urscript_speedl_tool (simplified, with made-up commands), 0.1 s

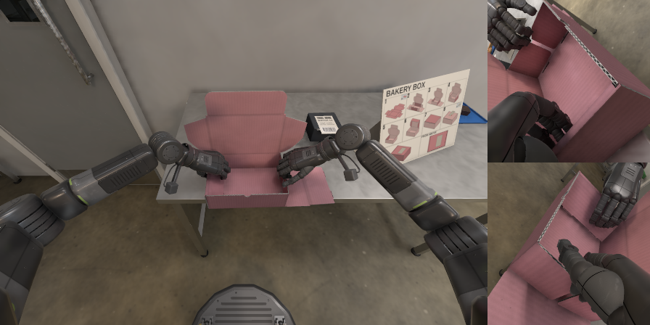R 175 539 390, -2 99 11, -100 -2 4, 0, tips 64 95 80, 23 71 100, 5 73 105, -13 68 101, -31 61 87. L -105 554 409, -4 95 32, -100 -3 -2, 36, tips 15 -24 124, 21 -75 125, 4 -74 125, -12 -71 122, -27 -73 109. Base. Head 0 48. Camera 1397, 0 76 65, 100 0 0

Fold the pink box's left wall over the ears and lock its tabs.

right: speedl(in_tool([0.000, 0.000, 0.000, 0.00, 0.00, 0.00]), a=5)
right: rq_move(255)
right: set_thumb([0.000, 0.000, 0.000])
right: set_index([0.000, 0.000, 0.000])
right: set_middle([0.000, 0.000, 0.000])
right: set_ring([-0.001, -0.006, -0.010])
right: set_little([0.000, 0.000, 0.000])
left: speedl(in_tool([-0.004, 0.006, 0.011, -0.02, -0.05, 0.04]), a=5)
left: rq_move(176)
left: set_thumb([0.001, -0.013, -0.004])
left: set_index([0.001, 0.014, 0.002])
left: set_middle([0.000, 0.000, 0.000])
left: set_ring([0.000, 0.000, 0.000])
left: set_little([0.000, 0.000, 0.000])
set_base([0.000, 0.000, 0.00])
set_head([0.00, 0.00])
